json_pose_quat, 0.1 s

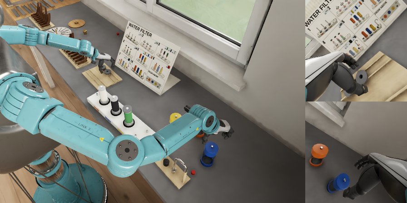R 534 -586 191, 0 0 -100, 91 -42 -1, 78, tips 15 1 124, 23 93 125, 7 93 126. L 588 239 42, 0 0 -100, -100 8 0, 64, tips 15 -7 124, 24 -86 126, 7 -87 126. Base. Camera 2 -773 948, 48 49 -73, 71 -70 0
{"right": {"position": [0.534, -0.586, 0.191], "rotation": [0.003, -0.843, -0.538, 0.000], "gripper": 0.078, "thumb": [0.015, 0.001, 0.124], "index": [0.023, 0.093, 0.125], "middle": [0.007, 0.093, 0.126]}, "left": {"position": [0.588, 0.239, 0.042], "rotation": [0.001, 0.678, -0.735, 0.001], "gripper": 0.064, "thumb": [0.015, -0.007, 0.124], "index": [0.024, -0.086, 0.126], "middle": [0.007, -0.087, 0.126]}, "base": [0.000, 0.000, 0.000]}

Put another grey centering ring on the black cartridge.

{"right": {"gripper": 0.077, "thumb": [0.015, 0.000, 0.124]}, "left": {"position": [0.588, 0.239, 0.036], "rotation": [0.000, 0.678, -0.735, 0.001], "gripper": 0.065}}
